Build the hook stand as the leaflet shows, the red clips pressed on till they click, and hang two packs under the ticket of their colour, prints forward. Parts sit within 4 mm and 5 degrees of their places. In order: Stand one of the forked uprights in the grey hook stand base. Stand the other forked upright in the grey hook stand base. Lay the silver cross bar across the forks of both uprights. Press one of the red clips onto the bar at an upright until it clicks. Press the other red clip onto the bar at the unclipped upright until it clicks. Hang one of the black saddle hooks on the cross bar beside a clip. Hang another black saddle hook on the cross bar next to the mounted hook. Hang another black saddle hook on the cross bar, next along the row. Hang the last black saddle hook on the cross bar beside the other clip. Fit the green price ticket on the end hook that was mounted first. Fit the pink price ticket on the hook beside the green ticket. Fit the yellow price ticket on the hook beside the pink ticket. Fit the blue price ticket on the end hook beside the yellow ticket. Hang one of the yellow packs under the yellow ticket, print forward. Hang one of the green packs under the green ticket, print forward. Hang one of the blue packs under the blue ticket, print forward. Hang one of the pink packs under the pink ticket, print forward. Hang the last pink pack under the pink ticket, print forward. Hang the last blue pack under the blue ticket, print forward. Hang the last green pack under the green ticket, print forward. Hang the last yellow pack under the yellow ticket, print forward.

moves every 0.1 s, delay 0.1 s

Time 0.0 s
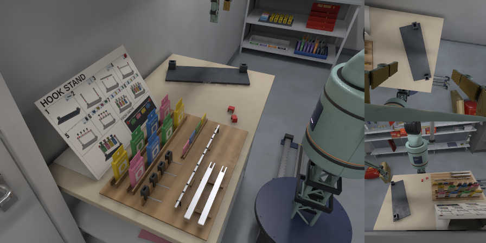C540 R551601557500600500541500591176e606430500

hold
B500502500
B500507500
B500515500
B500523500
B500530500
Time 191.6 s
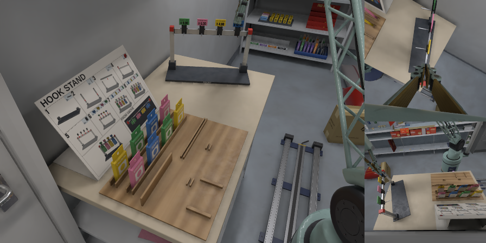C540 R571602551485599501507500600003e597509433

hold
hold
hold
R501495500
R502489500
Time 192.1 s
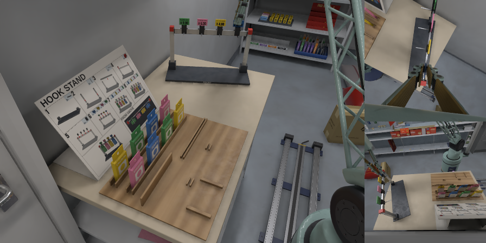C540 R571601551485599501507500600014e597509432

R501485497
R498485494500499500500
R492485484
R485486472500500500540
R479489461500500500540
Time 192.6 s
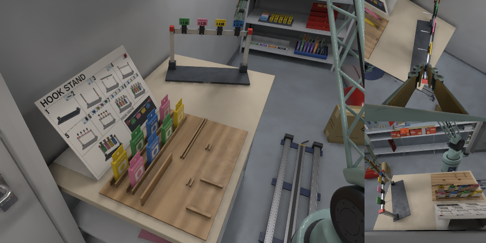C540 R568594544485599501506500600014e596503426

R476494456499500499540
R475501454499500499540
R475505453499500500540
R477510453499500500530
R477513454
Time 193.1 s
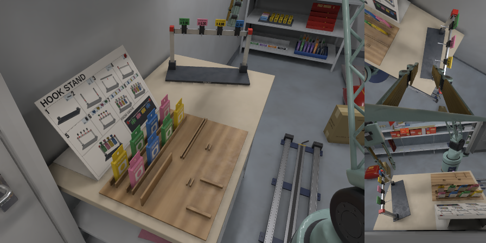C540 R555595519486599502506499600073e591488404

R477515454
R477516455
R477517455498501501500
R477518455498503502500
R477518456499506502500
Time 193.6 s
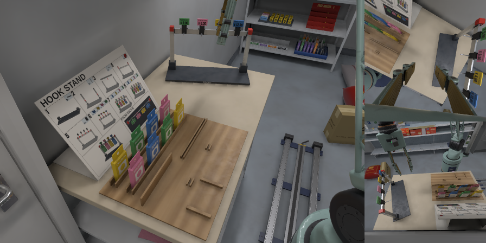C540 R543603497485599502508499600074e588479387

R477518456499508503500
R476519456499509504500
R478519456500509504500
R477519456500509504500
R477518456499509503500
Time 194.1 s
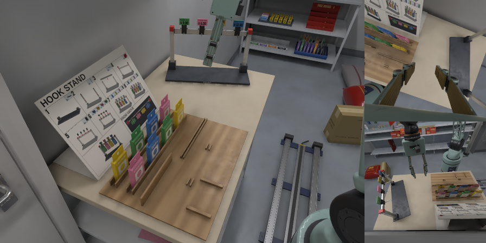C540 R530614474481598507524498597074e587473372

R477519457499509503500
R477519456499509504500
R478520456499508504500
R478520458499506503500
R481518465499503502500
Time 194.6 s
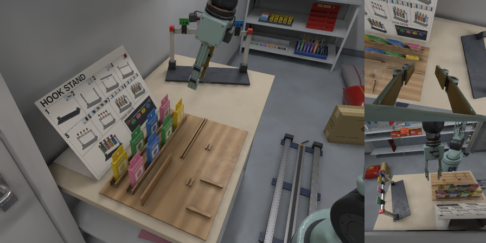C540 R518625450478597511539499592074e584470360

R486514473
R491511484
R495509492
R499507497
R500505499
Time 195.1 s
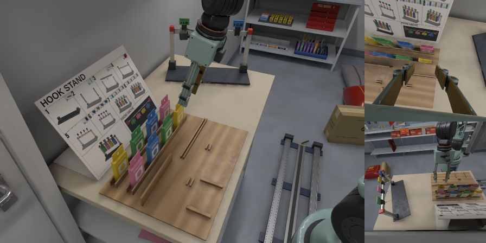C540 R512632440477597511541499591074e582470359

hold
hold
hold
R498504501
R496509501
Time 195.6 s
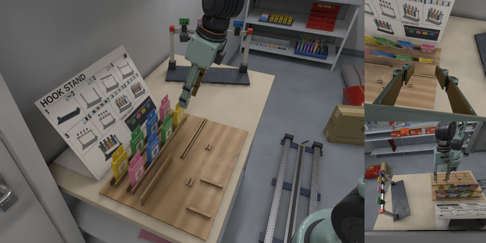C540 R512633440476597510541500591074e581471360

R494516502
R494520502
R494522503
R495521503
R496516502
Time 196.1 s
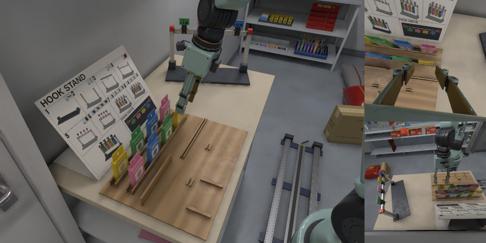C540 R509642441477597510541500591074e575474368

R497511501
R499505500
hold
hold
R500500500500501500477
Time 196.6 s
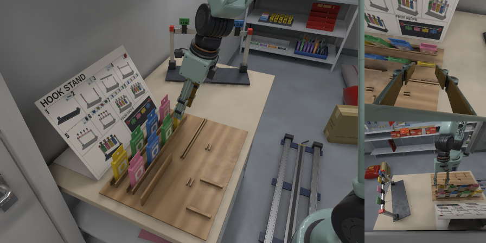C540 R508646441476597510541500591074e574475370

hold
hold
hold
hold
hold
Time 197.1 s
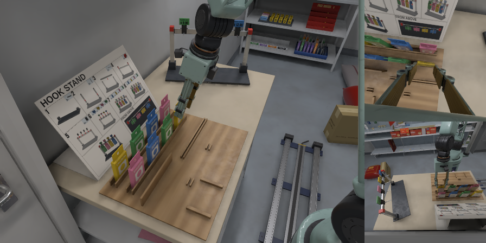C540 R508646441477597510542500591058e573475370

hold
hold
R500494500500500500490
R500487500
R500479500
R501476502
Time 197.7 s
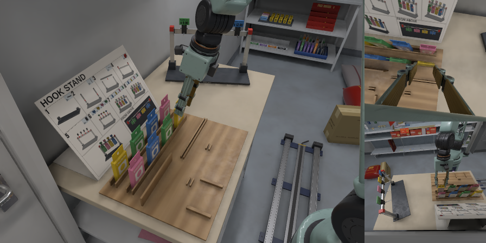C540 R508640441476597511542500591057e576474366

R505480510
R510486521500503500500
R516490533500509500500
R520489541500515500500
R523489547501520500500
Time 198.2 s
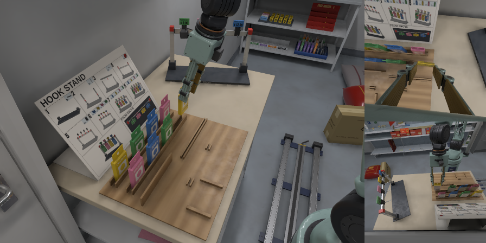C540 R516632457478597513555502583057e580473368

R524489549501523499500
R524489549502525498500
R524489549502526498500
R524489549502526498500
R524489549502525499500
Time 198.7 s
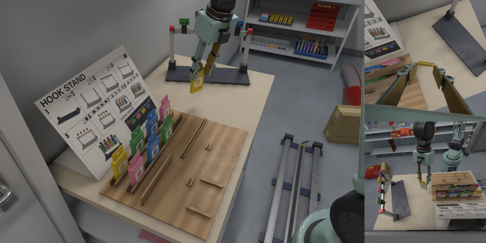C540 R528626480485597519584502554057e582476377

R524491550502526499500
R524492551502526498500
R523492551502525498500
R522493551503525498500
R522493551503522499500
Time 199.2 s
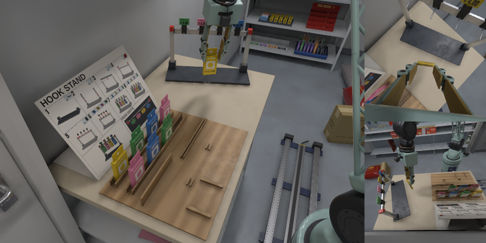C540 R541622506496597523599501511057e582482391

R520494550503518499500
R517496546502511499500
R513498540502505499500
R508501530
R503501521
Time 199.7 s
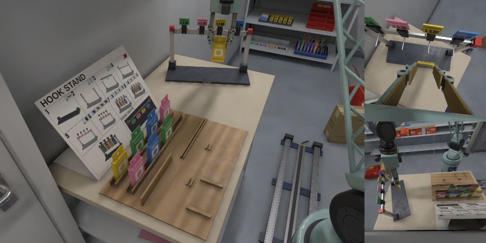C540 R549620530501597523600500493057e582490406

R500501512
R500501506
hold
hold
hold
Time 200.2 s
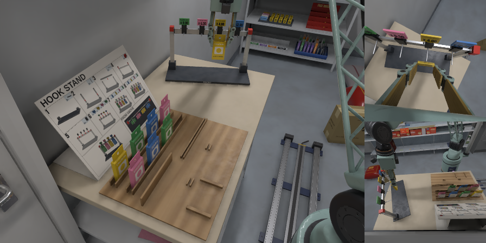C540 R549620532502597525600500493057e581492407

hold
hold
R501500506
R501501513
R501502519
R501503521
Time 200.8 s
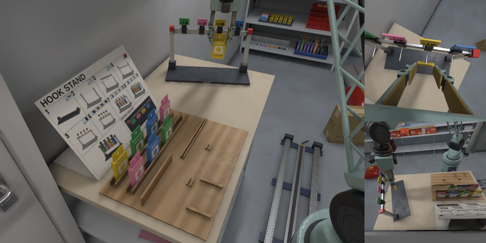C540 R550620537502597525600500493057e581494411

R502503519
R501504513
R500502506
R500500502
hold
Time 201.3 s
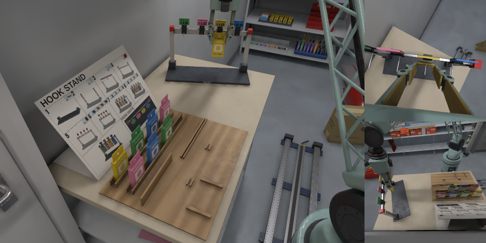C540 R550622543502597525600500493057e581498416

R500500500
hold
R500500500500500500515
R500500500500500500509
hold
hold
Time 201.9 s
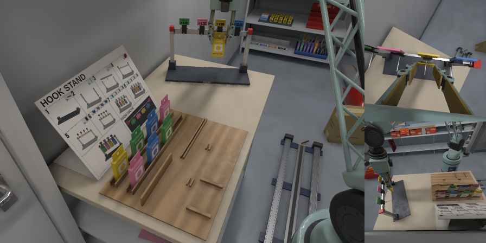C540 R550622543502597525600500493063e581497416

R500499499
R500496495
R499493489
R497492484
R495493479
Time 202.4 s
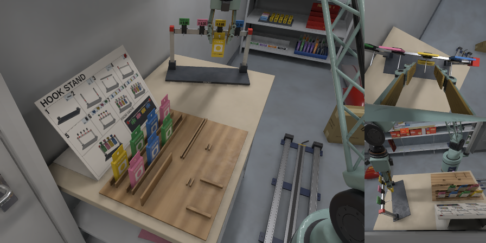C540 R550620539502597526600500493066e581495412

R490495470500499500500
R485498460499497500507
R480500452498492499500
R479501449498487499500
R478501447497483499500
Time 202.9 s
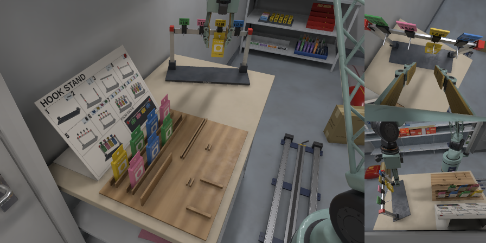C540 R541618517500596526600499504073e580485396

R478501447496481499500
R477502447496480499500
R479502447496480499500
R478504448495480500500
R478505448495480500500
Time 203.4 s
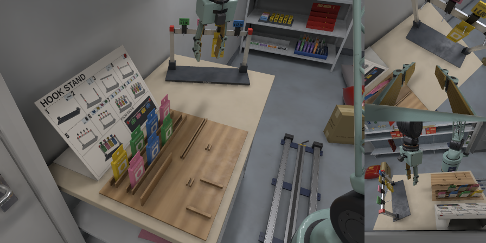C540 R530619492494597523593497536073e580477379

R478507448496480499500
R477507448496480499500
R477507448495480499500
R478507448495480500500
R478507448496479500500
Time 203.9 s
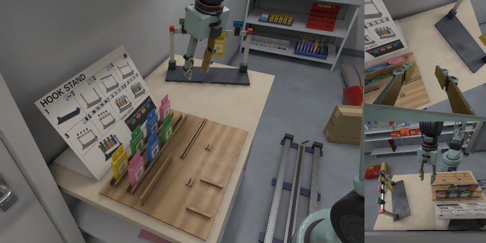C540 R518623464490598516574496567073e579473366

R478508448496479500500
R478508448495481499500
R477508449495482499500
R477508448496486500500
R479508450497491501500
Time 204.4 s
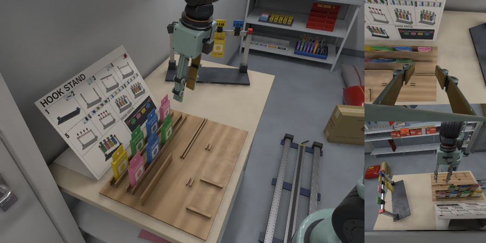C540 R505628433488599509545497589073e577471357

R482508459
R486507469
R492507482497499501500
R496507491
R498507497
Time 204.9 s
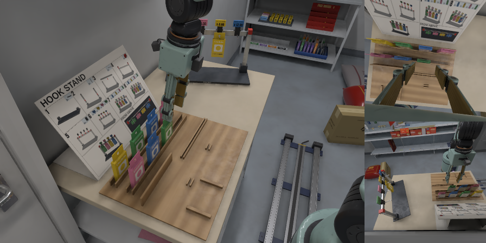C540 R499632419488599507541499591073e575470352

R499505499
hold
hold
hold
R499507500
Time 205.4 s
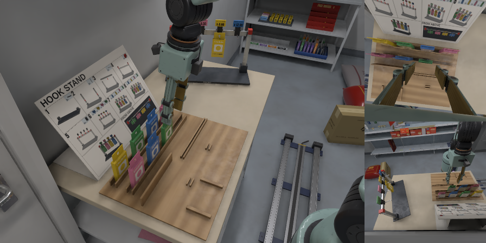C540 R499633418487599506541500591073e574470353

R498514501
R496523501
R497526501
R497523501
R498517501
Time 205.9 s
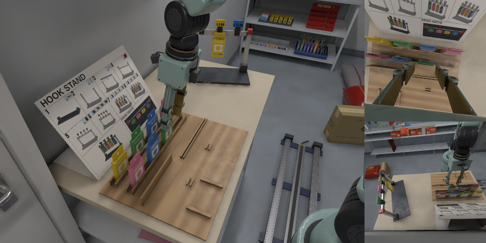C540 R497644419487599505541500591073e567474359

R499508500
R499503500
hold
R500500500500500500477
hold
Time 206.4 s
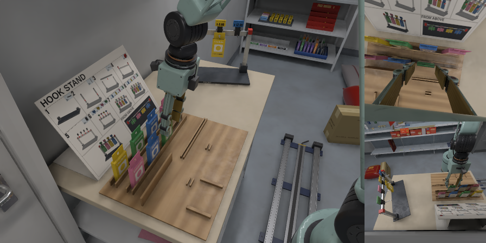C540 R497646419487599506541500591073e566474361

hold
hold
hold
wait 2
R500500500500500500490
hold
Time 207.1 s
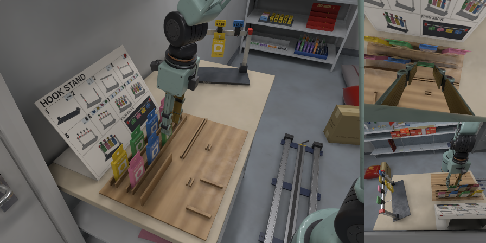C540 R497646419487599505541500591058e566474361

hold
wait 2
R500494500
R500486500
R500479500
R500476501
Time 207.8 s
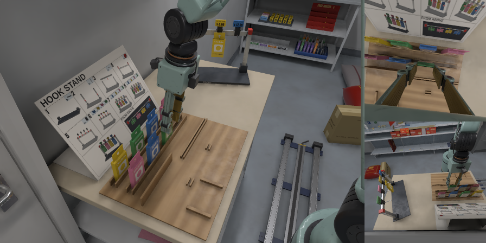C540 R497642419487599506541500591057e569473358

R503479509
R506484519500501500500
R509486532500505500500
R512483541500510499500
R514483546500516499500
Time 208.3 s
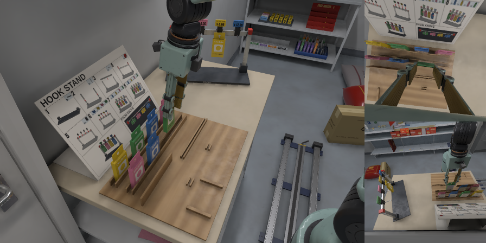C540 R501631431487599506548501588057e573472359

R514484548501521499500
R514484549502523499500
R513485550502524499500
R510488552502524499500
R507492554502523499500
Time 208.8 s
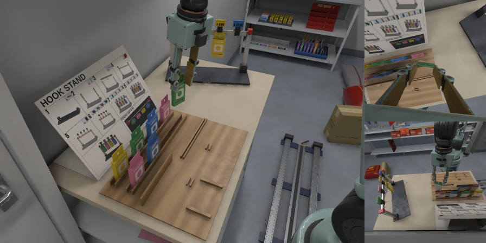C540 R508622457490599509579502561057e574475369

R503496554502523499500
R500499554503524499500
R498500555503524499500
R498500554503523499500
R497499554502523499500
